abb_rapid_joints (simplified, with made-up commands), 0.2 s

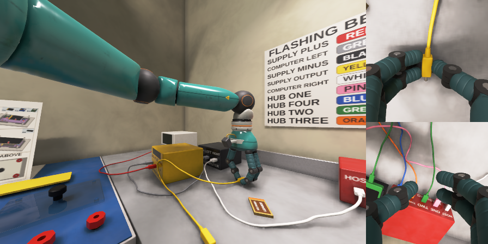R joints 119 74 -68 111 110 -100 -36, 447 -194 214, 0 0 -100, -21 98 0, 21, tips 0 -19 146, 12 19 147, -12 19 147. L joints 105 48 -79 78 -88 83 118, 587 129 16, 0 0 -100, 42 91 0, 9, tips 0 13 143, 12 -13 145, -12 -13 145. Torso joints 408. Base. Head 36 0. Camera 172 53 189, 81 59 0, 59 -81 0
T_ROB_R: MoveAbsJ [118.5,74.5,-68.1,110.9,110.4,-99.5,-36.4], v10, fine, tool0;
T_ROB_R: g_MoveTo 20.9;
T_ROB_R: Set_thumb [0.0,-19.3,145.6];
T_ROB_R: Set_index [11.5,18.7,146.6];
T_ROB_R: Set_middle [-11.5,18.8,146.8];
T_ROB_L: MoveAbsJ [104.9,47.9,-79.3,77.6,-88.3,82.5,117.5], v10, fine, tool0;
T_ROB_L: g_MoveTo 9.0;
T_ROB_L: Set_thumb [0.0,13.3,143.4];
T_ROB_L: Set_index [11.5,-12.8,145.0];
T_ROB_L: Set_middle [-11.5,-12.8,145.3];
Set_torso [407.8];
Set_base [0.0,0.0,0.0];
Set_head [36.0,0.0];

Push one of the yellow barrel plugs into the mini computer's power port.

T_ROB_R: g_MoveTo 21.5;
T_ROB_R: Set_index [11.5,18.4,147.0];
T_ROB_R: Set_middle [-11.5,18.3,146.9];
T_ROB_L: MoveAbsJ [104.8,48.1,-79.1,77.6,-88.3,82.7,110.0], v10, fine, tool0;
T_ROB_L: g_MoveTo 6.3;
T_ROB_L: Set_thumb [0.0,12.8,143.9];
T_ROB_L: Set_index [11.5,-10.7,144.5];
T_ROB_L: Set_middle [-11.5,-10.6,144.5];
Set_base [0.1,-0.2,0.0];
Set_head [35.9,0.0];
